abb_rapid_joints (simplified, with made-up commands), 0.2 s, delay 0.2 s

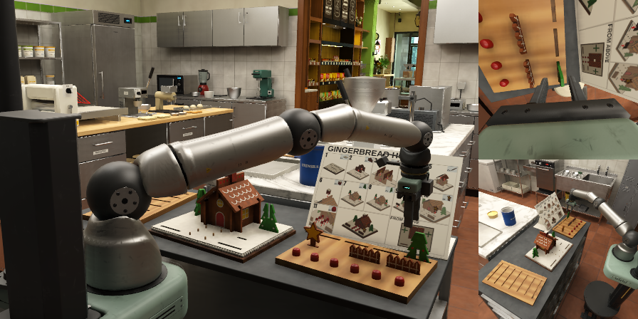R joints 37 70 12 31 -8 73 -115, 672 -410 130, 12 -1 -99, 99 -12 12, 41. Torso joints 581. Base. Camera -562 -598 525, 85 49 -20, 50 -87 1
MoveAbsJ [37.0,70.2,11.6,31.4,-8.1,73.0,-114.6], v10, fine, tool0;
g_MoveTo 40.9;
Set_torso [580.8];
Set_base [0.0,0.0,0.0];

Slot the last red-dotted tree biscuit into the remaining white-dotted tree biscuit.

MoveAbsJ [37.0,70.8,11.5,30.7,-8.1,72.9,-114.7], v20, fine, tool0;
Set_base [0.1,-0.1,0.0];
